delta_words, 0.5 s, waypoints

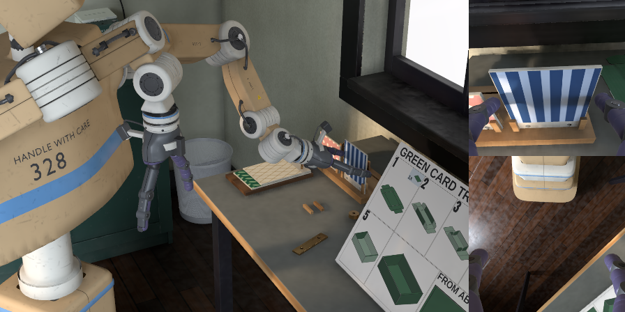R -132 702 1167, 0 100 0, 47 0 88, 126, tips 0 -74 146, 0 74 147. L 276 931 1724, 82 42 38, 42 0 -91, 106, tips 0 62 146, 0 -61 147. Base. Camera 1015, -1 46 89, 100 2 0

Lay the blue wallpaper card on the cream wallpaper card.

R right 0 tipaway 0 L right 4 down 2 away 3 tipaway 0 open 1t500500500i500499500 B500500500
